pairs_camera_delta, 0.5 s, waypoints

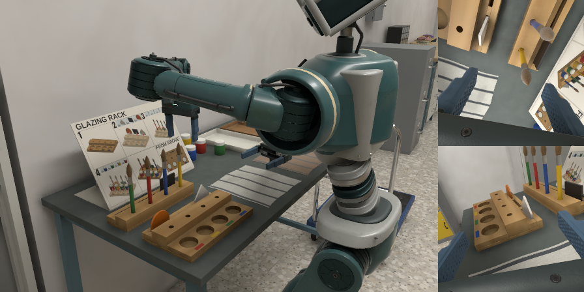R 127 49 1298, -77 31 -55, -63 -27 73, 110. L -114 -34 1199, 4 92 40, -87 -17 46, 80. Base. Camera 614, -1 -94 -35

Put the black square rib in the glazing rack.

R: position x=+0 y=-1 z=+0 | L: position x=-29 y=-15 z=+18 rotation rx=+0.2 ry=+32.0 rz=+11.2 | base forward=+0 left=+0 turn_left=+0.0
